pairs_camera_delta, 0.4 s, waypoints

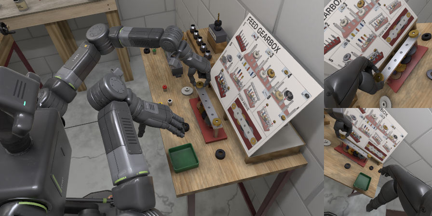R -5 66 711, 10 66 74, 99 -17 2, 96, tips 15 -12 123, 21 106 124, 4 106 125, -13 107 122, -28 104 102. L 152 -97 969, 10 66 74, -98 -6 18, 12, tips 15 -28 124, 16 -66 125, 7 -44 68, -10 -40 61, -21 -40 55. Base. Camera 782, -10 -66 -74

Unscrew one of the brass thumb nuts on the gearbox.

R: position x=+0 y=-1 z=+0 rotation rx=+0.1 ry=+0.0 rz=-0.1 | L: position x=+0 y=+0 z=-1 rotation rx=-3.9 ry=-27.2 rz=-30.3 grip=-12 thumb thumb_x=+2 thumb_y=-12 thumb_z=-3 index index_x=+2 index_y=+13 index_z=-4 middle middle_x=+0 middle_y=+0 middle_z=-4 ring ring_x=+0 ring_y=-1 ring_z=-4 little little_x=+0 little_y=-1 little_z=-3 | base forward=+0 left=+0 turn_left=+0.0
